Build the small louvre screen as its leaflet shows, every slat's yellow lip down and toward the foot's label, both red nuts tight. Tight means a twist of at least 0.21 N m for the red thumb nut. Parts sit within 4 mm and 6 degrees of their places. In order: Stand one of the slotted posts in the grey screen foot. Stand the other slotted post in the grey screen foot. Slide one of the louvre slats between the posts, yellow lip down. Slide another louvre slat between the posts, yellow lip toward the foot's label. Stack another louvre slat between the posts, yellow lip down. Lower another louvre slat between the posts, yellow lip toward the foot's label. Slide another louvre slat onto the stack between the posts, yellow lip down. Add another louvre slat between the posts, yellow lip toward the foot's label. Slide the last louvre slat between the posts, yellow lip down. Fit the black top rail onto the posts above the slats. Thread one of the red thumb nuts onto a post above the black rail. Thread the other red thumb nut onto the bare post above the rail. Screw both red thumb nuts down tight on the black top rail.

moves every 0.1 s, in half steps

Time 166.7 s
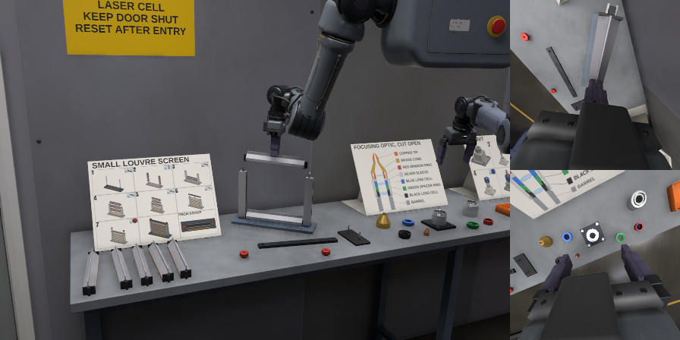C515 R683597649500596528599496513094e677552544 L521594647495600501527500596001e539548565

hold
hold
L498500501
hold
hold
hold
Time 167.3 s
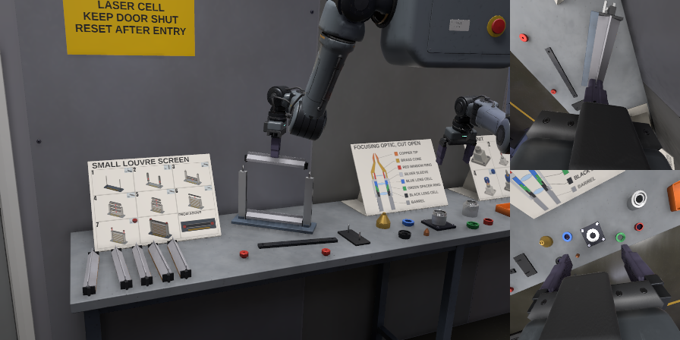C515 R683597649500596528599496513094e677552544 L522595648496600501528500596001e539548566

L500516500
L500532500
L502538499
L502534499
L504526499
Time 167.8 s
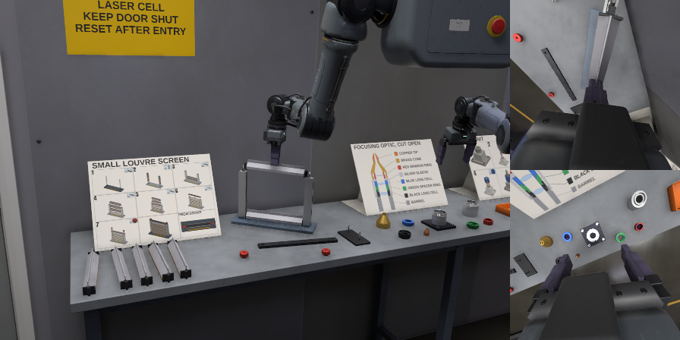C515 R683597649500596528599496513094e677552544 L522603648496600501528500596001e545549566

L504522499
L500528500499500496500
L500538500497500492500
L500556500500500494500
L500574500
